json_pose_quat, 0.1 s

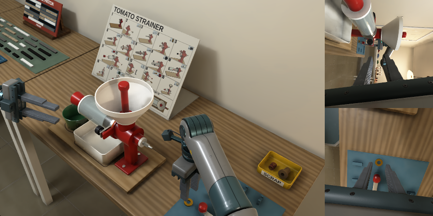R 597 -203 63, 0 -1 -100, 100 0 0, 39. L 448 220 224, 36 -93 -8, 21 0 98, 36. Base. Camera 93 -508 888, 58 49 -65, 65 -76 2
{"right": {"position": [0.597, -0.203, 0.063], "rotation": [0.002, 0.708, 0.706, -0.003], "gripper": 0.039}, "left": {"position": [0.448, 0.220, 0.224], "rotation": [0.676, 0.705, 0.205, 0.059], "gripper": 0.036}, "base": [0.000, 0.000, 0.000]}

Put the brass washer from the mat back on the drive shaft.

{"right": {"position": [0.597, -0.202, 0.032]}, "left": {"position": [0.448, 0.219, 0.224], "rotation": [0.677, 0.705, 0.205, 0.058]}}
